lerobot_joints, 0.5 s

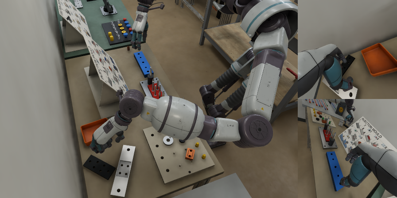R joints 107 60 -79 126 79 -59 12, 612 -123 140, 1 -1 -100, 58 81 0, 71, tips 21 12 153, 34 103 155, 9 104 155. L joints 79 56 -42 90 42 -78 46, 841 483 76, 0 -1 -100, -91 -41 1, 39, tips 22 -17 145, 22 -99 146, 9 -54 93. Torso joints 428. Base. Camera 756 941 885, -12 -64 -76, -98 18 0
{"right_j1.pos": 107.5, "right_j2.pos": 60.4, "right_j3.pos": -78.6, "right_j4.pos": 125.5, "right_j5.pos": 79.4, "right_j6.pos": -58.6, "right_j7.pos": 11.6, "right_grip.pos": 60, "right_thumb_x.pos": 21.4, "right_thumb_y.pos": 12.3, "right_thumb_z.pos": 153.3, "right_index_x.pos": 33.9, "right_index_y.pos": 103.2, "right_index_z.pos": 154.7, "right_middle_x.pos": 9.2, "right_middle_y.pos": 103.9, "right_middle_z.pos": 154.9, "left_j1.pos": 78.9, "left_j2.pos": 55.7, "left_j3.pos": -41.6, "left_j4.pos": 90.0, "left_j5.pos": 42.3, "left_j6.pos": -77.7, "left_j7.pos": 46.4, "left_grip.pos": 33, "left_thumb_x.pos": 21.7, "left_thumb_y.pos": -16.9, "left_thumb_z.pos": 144.7, "left_index_x.pos": 22.1, "left_index_y.pos": -99.0, "left_index_z.pos": 146.4, "left_middle_x.pos": 8.7, "left_middle_y.pos": -54.2, "left_middle_z.pos": 92.8, "t1.pos": 428.2, "forward.pos": 0.0, "left.pos": 0.0, "turn_left.pos": 0.0}

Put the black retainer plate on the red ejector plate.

{"right_j1.pos": 107.5, "right_j2.pos": 60.4, "right_j3.pos": -78.6, "right_j4.pos": 125.5, "right_j5.pos": 79.5, "right_j6.pos": -58.5, "right_j7.pos": 11.6, "right_grip.pos": 60, "right_thumb_x.pos": 21.5, "right_thumb_y.pos": 12.0, "right_thumb_z.pos": 153.3, "right_index_x.pos": 33.9, "right_index_y.pos": 103.5, "right_index_z.pos": 154.7, "right_middle_x.pos": 9.2, "right_middle_y.pos": 104.1, "right_middle_z.pos": 155.0, "left_j1.pos": 83.0, "left_j2.pos": 48.8, "left_j3.pos": -42.7, "left_j4.pos": 79.1, "left_j5.pos": 30.5, "left_j6.pos": -85.2, "left_j7.pos": 59.9, "left_grip.pos": 33, "left_thumb_x.pos": 21.5, "left_thumb_y.pos": -17.3, "left_thumb_z.pos": 145.0, "left_index_x.pos": 21.4, "left_index_y.pos": -99.6, "left_index_z.pos": 146.1, "left_middle_x.pos": 8.7, "left_middle_y.pos": -54.2, "left_middle_z.pos": 92.9, "t1.pos": 428.2, "forward.pos": 0.0, "left.pos": 0.1, "turn_left.pos": 0.0}
